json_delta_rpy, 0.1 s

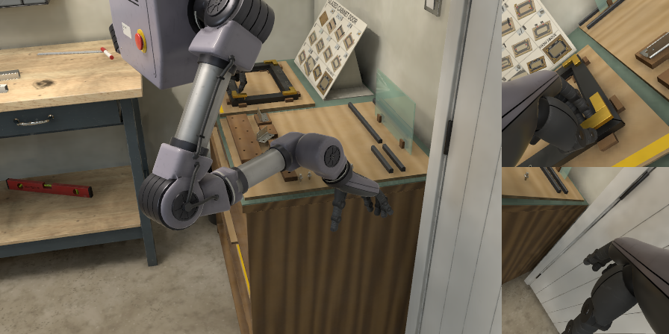R 256 -318 93, -1 -10 -100, 100 5 -2, 96, tips 15 -12 123, 26 105 124, 5 106 125, -16 106 122, -40 102 103. L 429 555 56, -2 -2 -100, -93 37 1, 12, tips 15 -34 124, 22 -61 126, 5 -61 125, -12 -42 56, -28 -39 51. Base. Camera -446 -1110 843, 42 75 -51, 86 -51 -4

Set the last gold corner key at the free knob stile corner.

{"left": {"position": {"x": -0.2, "y": 0.2, "z": -2.2}, "grip": 0.00}}
